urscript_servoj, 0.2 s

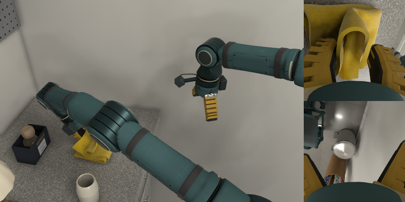R joints -43 66 18 55 -29 79 -51, 475 303 168, 0 0 -100, 92 40 0, 87. L joints 65 50 14 47 0 94 -55, 395 661 49, 6 -56 -83, -1 -83 56, 41. Torso joints 116. Camera -295 315 782, 77 16 -62, 20 -98 0
servoj([-0.7502, 1.1517, 0.3121, 0.9597, -0.5046, 1.3753, -0.8834]) # right
rq_move(0) # right
servoj([1.1404, 0.8725, 0.2514, 0.8128, -0.0025, 1.6385, -0.9618]) # left
rq_move(134) # left
set_torso([0.116])

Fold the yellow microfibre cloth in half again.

servoj([-0.7494, 1.1513, 0.3125, 0.9604, -0.5041, 1.3751, -0.8838]) # right
servoj([1.1242, 0.8672, 0.2327, 0.7260, -0.0330, 1.6697, -0.9653]) # left
rq_move(138) # left
